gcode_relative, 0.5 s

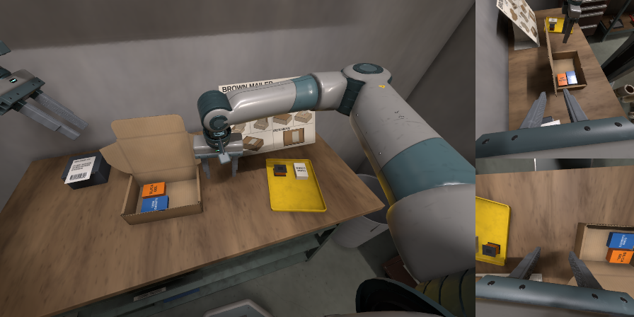R 534 -61 977, 14 -1 -99, 14 99 1, 73. L 663 319 1130, -10 -54 -84, -99 5 9, 44. Base. Head -14 46. Camera 135 -18 1462, 67 -17 -72, -24 -97 0

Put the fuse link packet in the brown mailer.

T1 G91 G1 X7.1 Y-116.5 Z-2.6 A0.2 B-0.1 C-2.6 S68.0
